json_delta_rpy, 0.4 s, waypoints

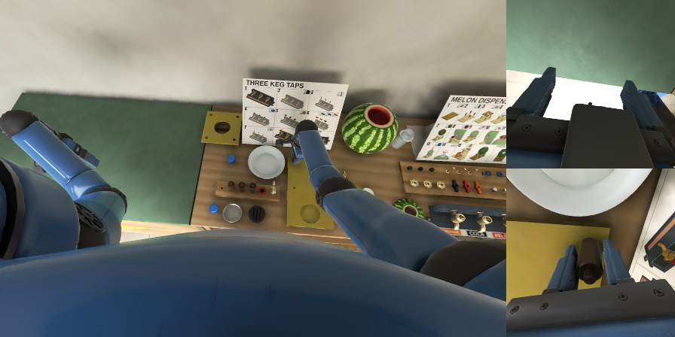R 562 -139 45, 1 1 -100, 96 27 1, 36. L 375 636 238, 0 0 -100, 0 -100 0, 94. Base. Camera 89 5 954, 40 4 -91, 9 -100 0

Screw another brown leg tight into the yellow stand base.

{"right": {"position": {"x": -2.4, "y": 4.6, "z": 66.1}, "rotation": {"roll": -0.3, "pitch": 0.1, "yaw": 3.7}}, "left": {"position": {"x": 0.0, "y": 0.3, "z": -0.2}}}
